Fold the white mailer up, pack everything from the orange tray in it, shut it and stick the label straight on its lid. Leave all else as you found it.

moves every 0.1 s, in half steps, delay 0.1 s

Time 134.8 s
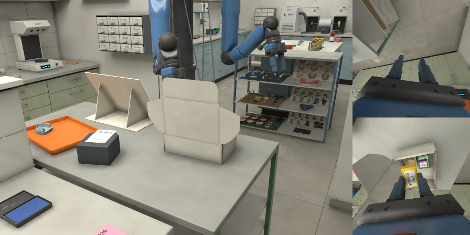C521 R504590524515594470554518583034e483569615 L626579616516593466590500544041e575572686

R610564458519490495500
R605562460517492495500
R598564467515492494500
R570582479509494495500
R540594488505498497500
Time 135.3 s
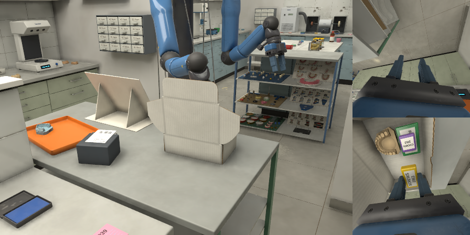C521 R532608514521597487547501588033e493562598 L626579616516593466590500544041e575572686

R517584497501500496500
R504566499
R500552502
R500536502
R500518502
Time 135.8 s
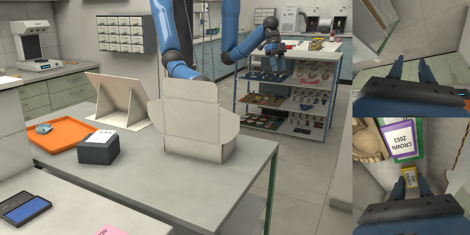C521 R536628513523597488547500588033e496560594 L626579616516593466590500544041e575572686

R500506502
hold
hold
R500500502500500500517
hold
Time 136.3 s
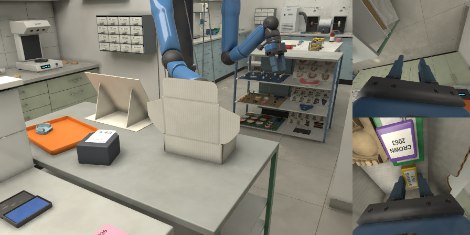C521 R536629514523597488547500588033e495560595 L626579616516593466590500544041e575572686

hold
hold
hold
hold
R500484500
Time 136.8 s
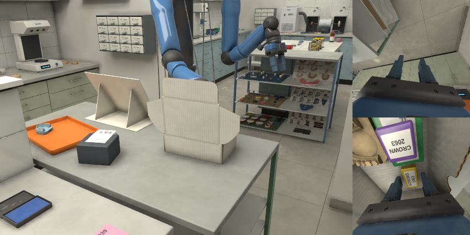C521 R536629514523597488547500588050e495560595 L626579616516593466590500544041e575572686

R500454500
R489426504500504500500
R472406510498510500500
R445410518498522500500
R415432527498534500500
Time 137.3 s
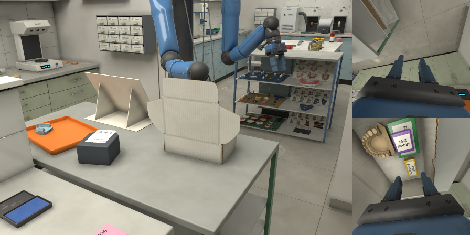C521 R532612515522596485552501585050e494562598 L626579616516593466590500544041e575572686

R395448534498542500500
R385452537498544498500
R379454534498546500500
R380458532498546500500
R380462530498548500500
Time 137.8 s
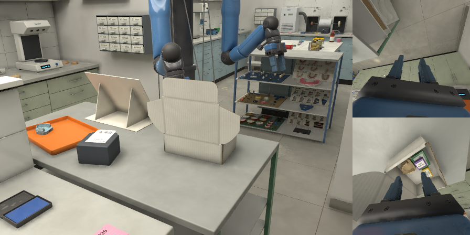C521 R502597524515596475581502558050e484568612 L626579616516593466590500544041e575572686

R377466525500548500500
R374466519500548500500
R371466512500548502500
R366468505502550502500
R365472495502550500500
